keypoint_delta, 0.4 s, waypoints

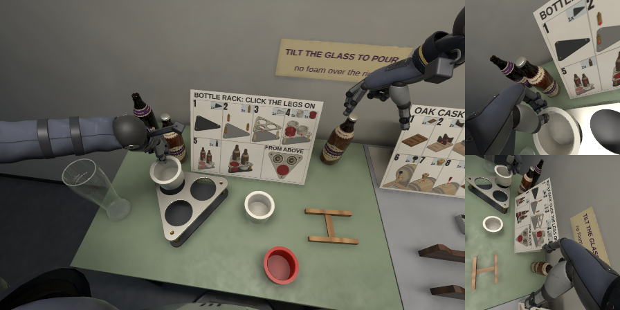R 318 363 365, 23 96 -15, -68 27 68, 96, tips 15 -12 123, 23 106 124, 6 106 125, -10 41 66, -21 39 60. L -210 576 398, 8 99 -15, 19 -16 -97, 0, tips 15 -42 123, 24 -55 125, 5 -54 125, -10 -42 56, -22 -41 51. Base. Head 9 54. Camera 1598, 0 81 58, 100 0 0

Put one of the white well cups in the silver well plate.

R500500500t500500500i500501499m500500500r500500500l500500500 L504507505495497489495499488t501475488i497512495m500514491r499499500l500500500 B500500500
